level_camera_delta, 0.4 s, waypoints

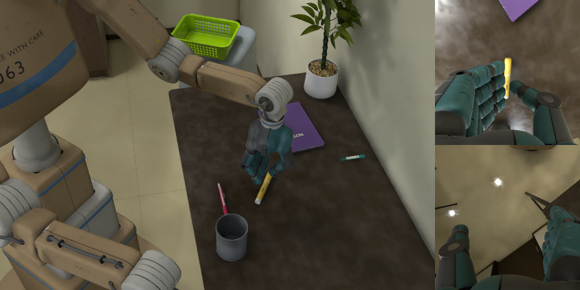R -112 983 397, 0 100 0, 57 0 83, 156, tips 0 -96 181, 43 93 184, 14 93 184, -14 93 184, -43 93 184. L 129 1078 950, 0 100 0, 95 0 -32, 7, tips 0 18 180, 43 -15 183, 14 -15 183, -14 -15 183, -43 -15 183. Camera 1155, -1 72 69, 100 1 0

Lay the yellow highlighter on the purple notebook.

R500500500500500500500 L495510489500506500512t500508500i500493500m500493500r500493500l500493500
